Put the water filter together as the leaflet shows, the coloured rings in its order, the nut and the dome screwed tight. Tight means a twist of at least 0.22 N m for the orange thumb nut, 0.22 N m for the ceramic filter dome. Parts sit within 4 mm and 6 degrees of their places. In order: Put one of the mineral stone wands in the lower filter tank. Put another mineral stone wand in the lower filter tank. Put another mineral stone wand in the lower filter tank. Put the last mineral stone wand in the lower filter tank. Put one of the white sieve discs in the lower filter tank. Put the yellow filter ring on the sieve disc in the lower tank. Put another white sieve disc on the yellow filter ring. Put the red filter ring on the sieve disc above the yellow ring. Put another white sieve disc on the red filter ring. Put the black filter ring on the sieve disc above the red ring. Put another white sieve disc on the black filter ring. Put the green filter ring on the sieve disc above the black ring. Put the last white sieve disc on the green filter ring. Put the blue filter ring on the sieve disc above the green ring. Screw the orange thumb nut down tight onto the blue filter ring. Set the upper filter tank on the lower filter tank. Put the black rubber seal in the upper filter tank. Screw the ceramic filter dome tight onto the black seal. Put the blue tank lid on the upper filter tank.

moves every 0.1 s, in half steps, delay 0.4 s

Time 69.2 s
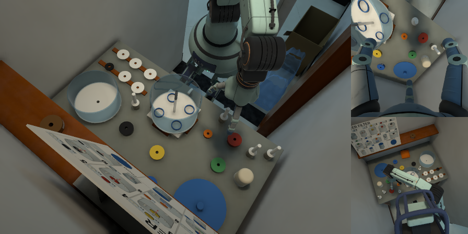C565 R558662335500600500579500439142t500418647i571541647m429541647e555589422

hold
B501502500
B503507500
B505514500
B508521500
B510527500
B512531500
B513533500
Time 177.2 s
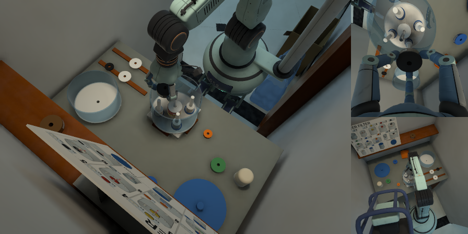C565 R511667356499600499440499420048t500468646i528516646m472516646e574582414

R500508500
hold
hold
hold
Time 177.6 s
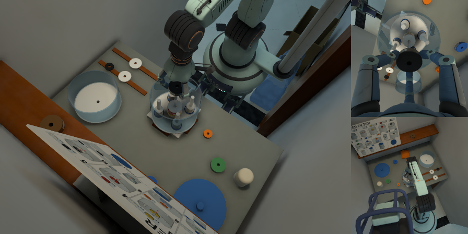C565 R517672357500600500440500420048t500468646i528516646m472516646e575582416

R500502500
R500506500
R500508500
R502508501
R502508501
R500508500
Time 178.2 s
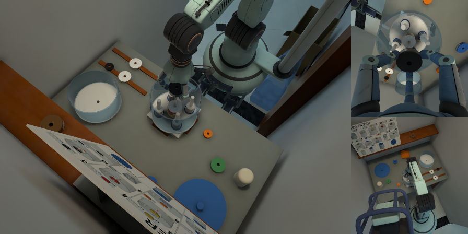C565 R517673357500600500440500420048t500468646i528516646m472516646e575582416

R498508499
R500508500
R500506500i478491491
R500504500
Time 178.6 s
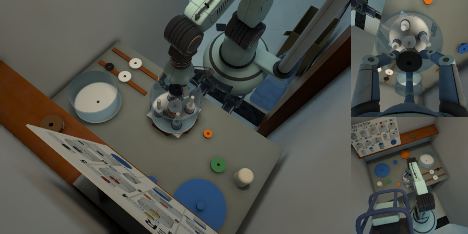C565 R517675357500600500440500420048t500468646i528516646m472516646e575582415

hold
hold
hold
R500518500
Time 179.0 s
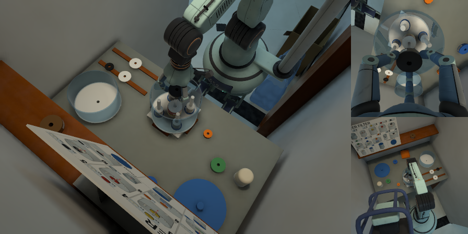C565 R517676357500600500440500420048t500469646i527516646m472516646e574582415

R500538500
R500546500
R500550500
R500552500
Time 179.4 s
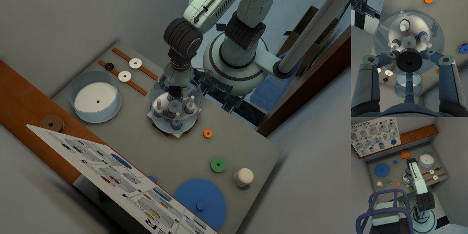C565 R517678357500600500440500420048t500469646i527517646m471516646e574582414

R500552500
R500546500
R500536500t500511496i484492494m518491493
R500518500t500504499i494497498m506497498
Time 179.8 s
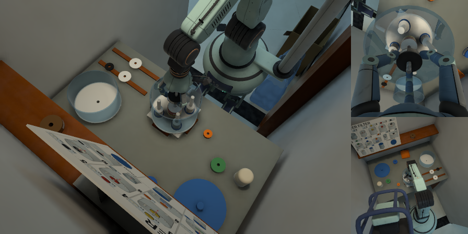C565 R517689357500600500440500420048t500469646i527517646m471516646e570583411

R499504502t500499500i501501500m499500500
Rt500497500i503502500m498501500
Rt500495500i504503500m496502500
Rt500494500i505503500m496503500
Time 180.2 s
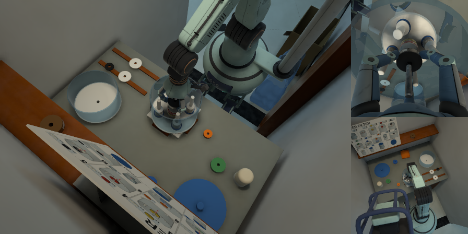C565 R517696357500600500440500420049t500468646i527517646m471516646e567584408

Ri504502500
hold
Ri501500500
hold
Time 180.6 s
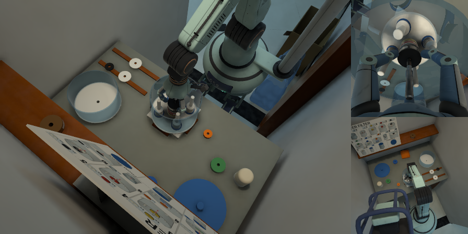C565 R517696358500600500440500420058t500463646i532519646m467518646e568584408

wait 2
R499476502
R500452500
R502428501
R500416500
R498424503
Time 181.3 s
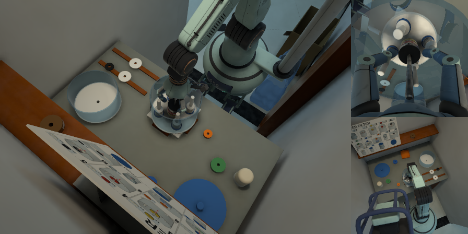C565 R517696358500600500440500420063t500461646i534520646m466520646e568584409

R492438509i501500500
R478456524
R463474543t500498500i502501500m498501500
R449494562
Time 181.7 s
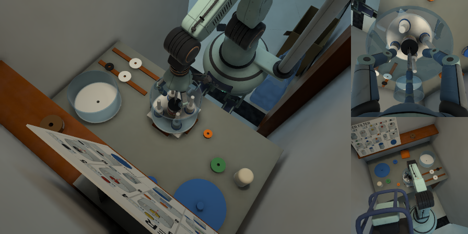C565 R517680358500600499440499420063t500461646i534520646m466520646e574582415

R442512574t500497500i502501500
R438524579m498501500
R439532582t500498500i502501500m498501500
R440540580
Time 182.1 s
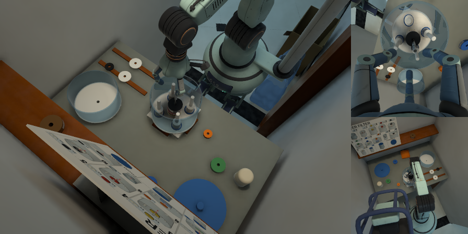C565 R511671365500600499440500420065t500460646i535520646m465520646e576582416

R441546579t500498500
R445554576m499501500
R447558573
R449562570
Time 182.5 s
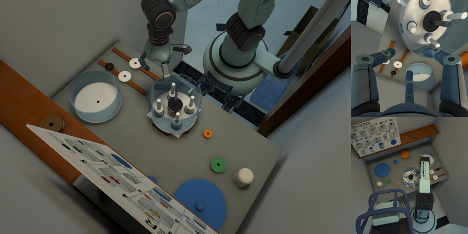C565 R498677382501600499440500420069t500457646i537521646m463521646e572583413

R452566569
R453570567
R454572566t500500501
R460570555
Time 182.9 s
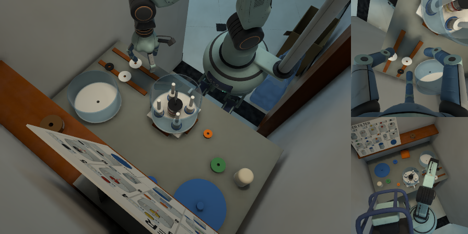C565 R486688398501600499440500420071t500456646i537522646m462522646e560586411

R470568545
R481556531
R490536515
R496518507
